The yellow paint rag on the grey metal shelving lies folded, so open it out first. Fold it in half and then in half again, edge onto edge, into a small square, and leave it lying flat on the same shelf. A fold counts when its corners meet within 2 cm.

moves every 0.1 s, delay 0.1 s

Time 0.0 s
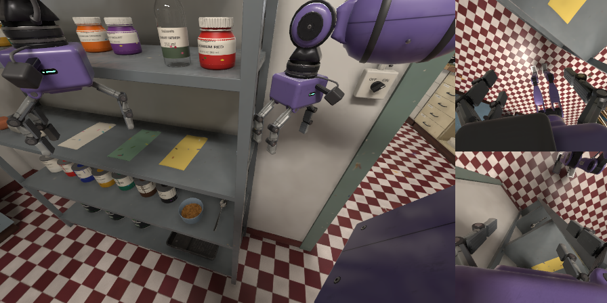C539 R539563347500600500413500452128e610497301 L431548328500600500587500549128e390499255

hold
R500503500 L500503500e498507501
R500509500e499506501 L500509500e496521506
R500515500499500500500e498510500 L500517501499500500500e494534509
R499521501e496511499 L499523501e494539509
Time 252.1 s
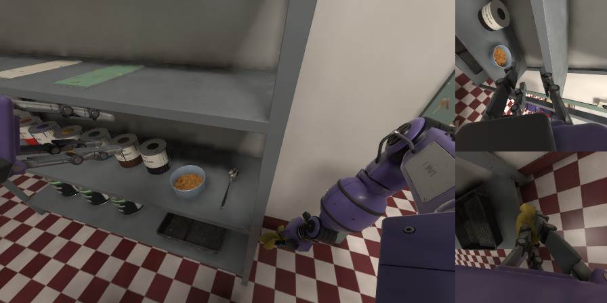C539 R558686339474591533565542436001e599548320 L445538315535550579521413545038e372541209

R500479501e497478498 L500479500e504480497
R500478500e498478498 L500478500e504480498
R500480499e498480498 L500480500e504481497
R500481500e497480498 L500481500e504482497
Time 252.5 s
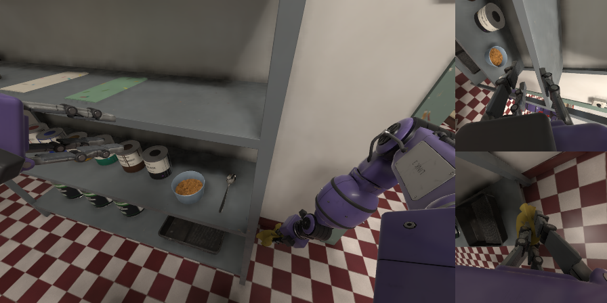C539 R556688342474591533565542436001e596550322 L443539319535550579521413545038e372543211

R500481500e497479498 L499481500e504481497
R500480500e497479498 L500480500e504481497
R500478500e496477499 L500479500e504481499
R500478500e496477499 L500479501e503481499
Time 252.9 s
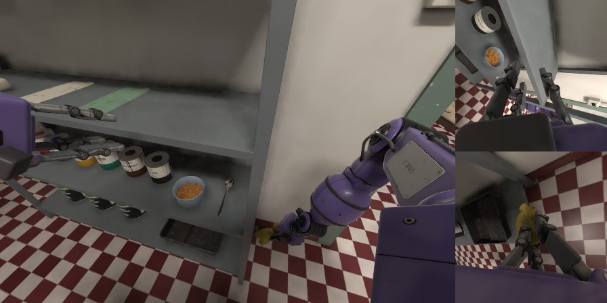C539 R554689345474591533565542436001e593551325 L441541322535550579521413545038e372545213

R500481499e496479499 L499480501e503481498
R500481500e496479499 L500480500e503481498
R501480500e495479500 L500480500e503482499
R500481500e495479500 L500482501e503484499
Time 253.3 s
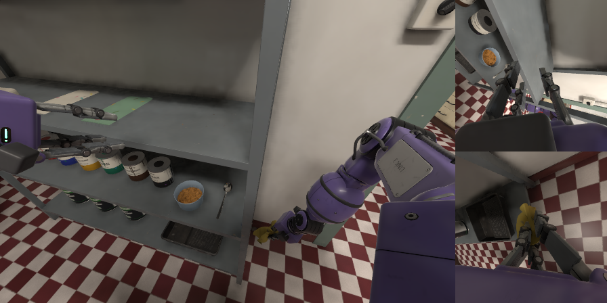C539 R553690348474591533565542436001e590551327 L440542324535550579521413545038e372547215

R500484499e494483500 L499485501e503484498
R501488499e493486500 L499488500e503487497
R501493499e494491501 L500493500
R500497499499500500500e495495502
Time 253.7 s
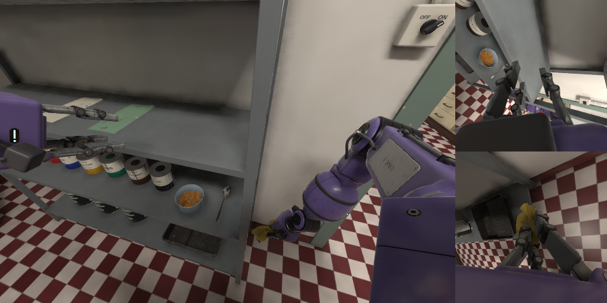C539 R552693349474591533565542436001e586554329 L438544327535550579521413545038e372550216

hold
hold
hold
hold
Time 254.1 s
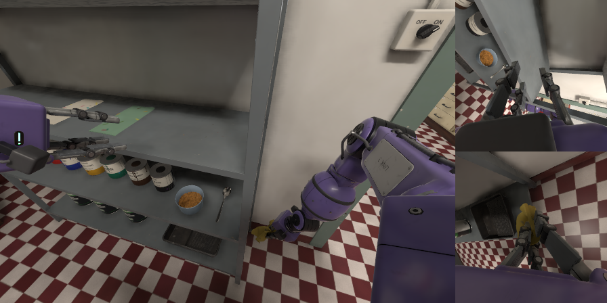C539 R552693349474591532565541436001e585554329 L438545327535550579521413545038e372551216

hold
hold
hold
hold
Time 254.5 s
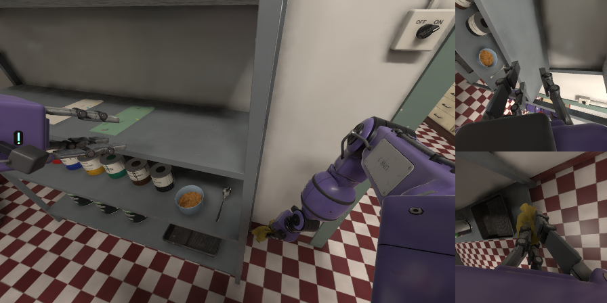C539 R552693349474591532565541436001e585554329 L438545327535550579521413545038e372551216

hold
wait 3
R501493501501499500500
R502486502501498501500
R503479504501498502500
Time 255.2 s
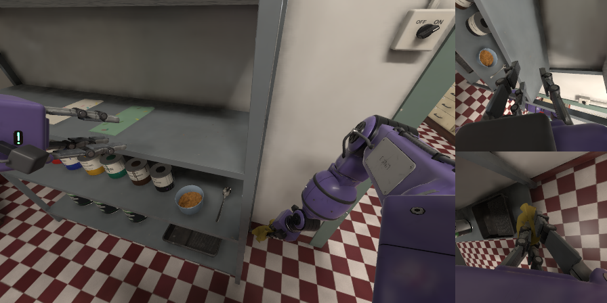C539 R553690349473591532566542437001e587551329 L438545327535550579521413545038e372550216

R503473505502497503500
R504467506502496504500
R505464505502496504500
R504461506502496505500
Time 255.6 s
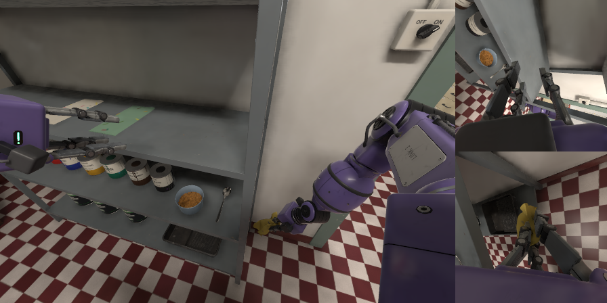C539 R555676352467588534567547442001e596540325 L438545327535550579521413545038e372551216

R504461506502495505500
R505461506502495504500
R504461506503495504500
R504461506503496505500
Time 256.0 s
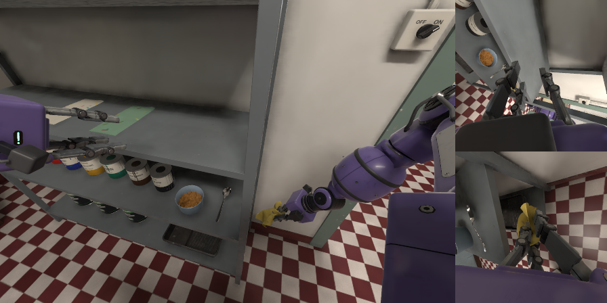C539 R557657355458584534567554449001e607528316 L438545327535550579521413545038e372551216

R504463506502496505500
R504466505502496504500
R503469505502496504500
R502470504502496504500
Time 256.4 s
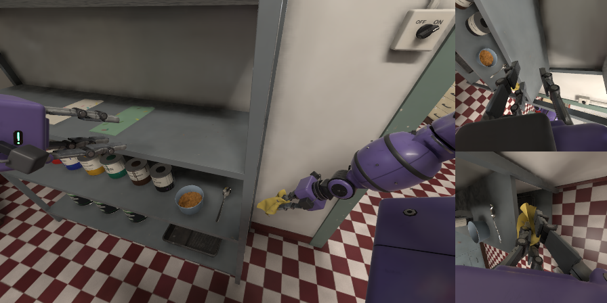C539 R558643357452581534567559454001e614518307 L438545327535550579521413545038e372551216

R503469504502497503500
R503467504502497503500
R502464504501496504500
R502462503501497503500
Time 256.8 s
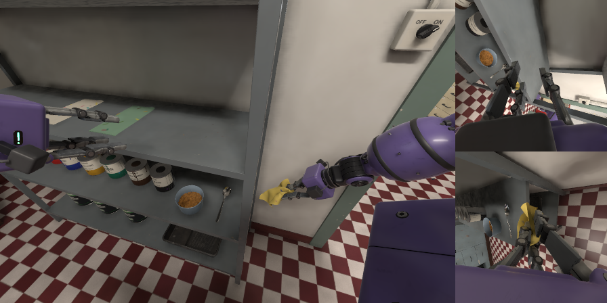C539 R560628359447577534566563459001e617509299 L438544327535550579521413545038e372551216

R501461502501498503500
R499460502501498503500
R499461502501499502500
R499461502501500502500
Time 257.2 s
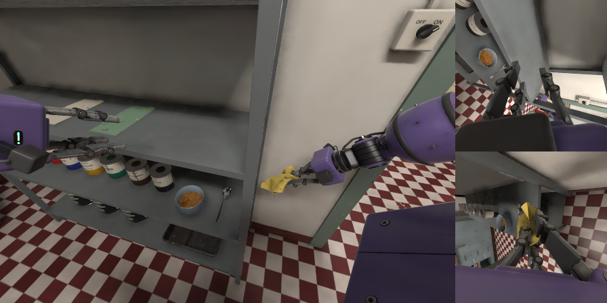C539 R560611360444575534565566462001e617497292 L438544327535550579521413545038e372551216

R499460502501499502500
R499460501501499502500
R498460501
R498460502501499502500
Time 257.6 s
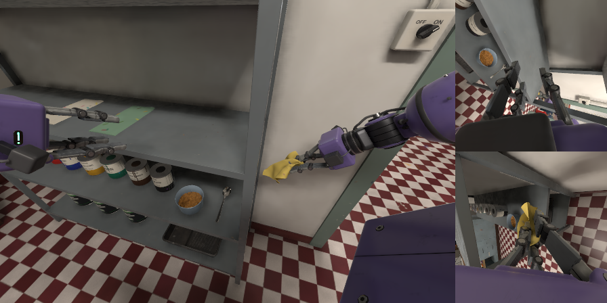C539 R559593360442573535564568463001e613486284 L438544327535550579521413545038e372551216

R499460502501499502500
R499460502501500502500
R499460501501500502500
R499461501501499502500
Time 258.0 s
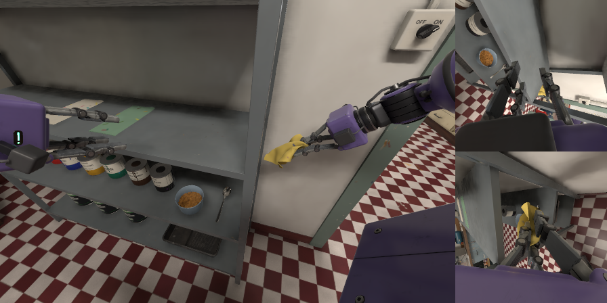C539 R559575361440571536562570464001e608476276 L438544327535550579521413545038e372551216

R499461502501499502500e495488481
R498460502501499502500e508500476
R498459501501499502500e523514473
R499460501501500502500e528522475
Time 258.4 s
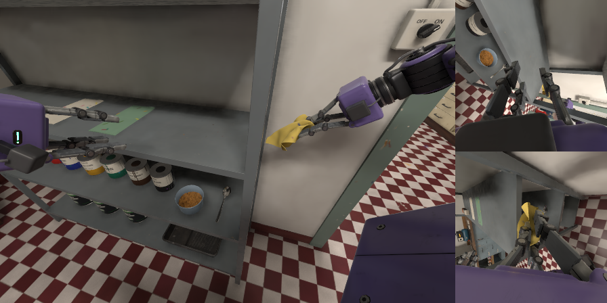C539 R558557361437569536561572466001e612475266 L438544327535550579521413545038e372550216

R498463502501500502500e522521483
R494466503e513515490
R488471504500499502500e504506498
R482476505e499499504
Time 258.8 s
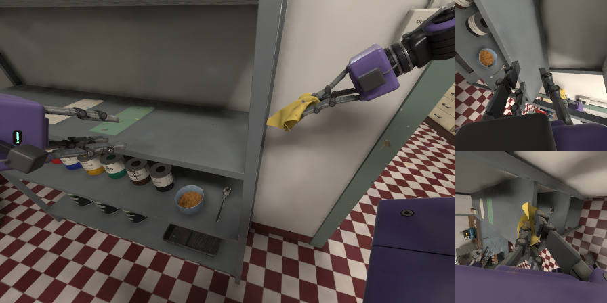C539 R556542362436568536559574467001e617481261 L438544327535550579521413545038e372550216

R475483506e498499510
R470489508501500501500e499502514
R465494509e499505519
R463496510e495502522
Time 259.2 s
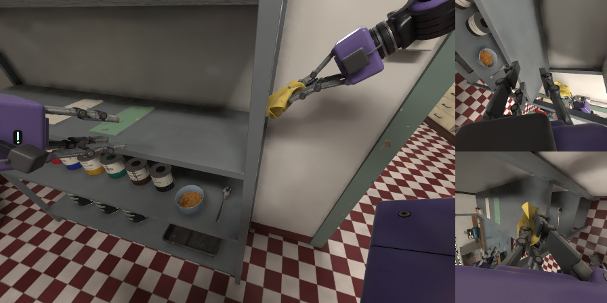C539 R543536366435567536559574468001e617481267 L438544327535550579521413545038e372550217

R461498509e491498524
R461498509e489496524
R461497509e487496524
R463497509
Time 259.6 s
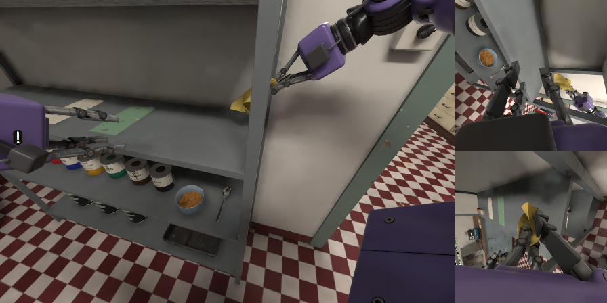C539 R526535370435567536559574468001e611480278 L438544327535550579521413545038e372550217

R466498508
R471498507
R477499505
R484499504
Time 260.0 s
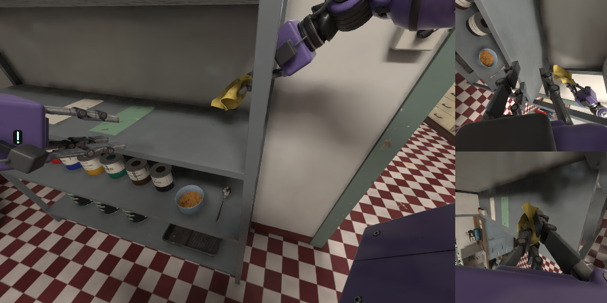C539 R513535373435567536559574468001e605478286 L438544327535550579521413545038e372550216

R491499502
R497499501
hold
hold
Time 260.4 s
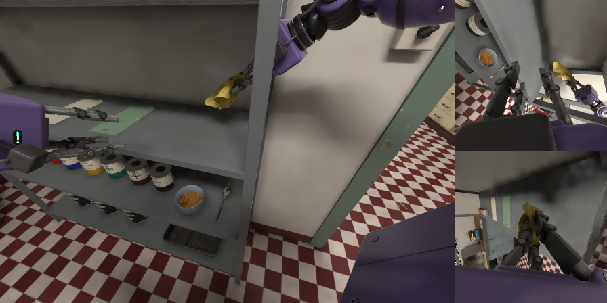C539 R510534373435567536558575468001e604478288 L438544327535550579521413545038e372550216

hold
hold
R500501499500499501500 L500499504495498492500
R500502499501498502500 L500499508490496484500
R500503499501497503500 L500499511488496479500
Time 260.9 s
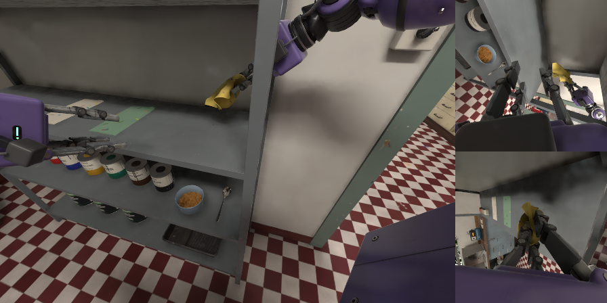C539 R510535373433565536558576469001e605479288 L438544329539551577509415552038e373551219

R499503499501497504500 L500500511486495477500
R499504498501496505500 L500499511485494476500
R499505497501495505500 L500498511486494475500
R499505497502495505500 L500499512486495475500
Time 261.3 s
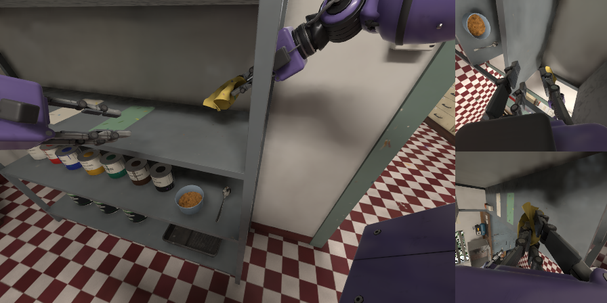C539 R510537372427560533554580474001e610486290 L438543333552550569475432568038e375555225

R499504497502496505500 L499499512486495475500
R499504497501496505500 L499498512486494476500
R499504498501496505500 L500499512486494476500
R499504498501495505500 L500499512486494476500
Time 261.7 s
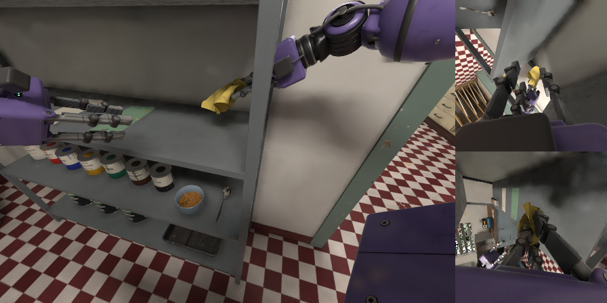C539 R509538371421553529549584479001e614492291 L438543339564543563449463577038e377560230

R499504498502495505500 L500499512485495476500
R499504497502496506500 L501499512484495477500
R500505497501496506500 L502500512483496478503
R500505497501496505500 L504502512480498481500
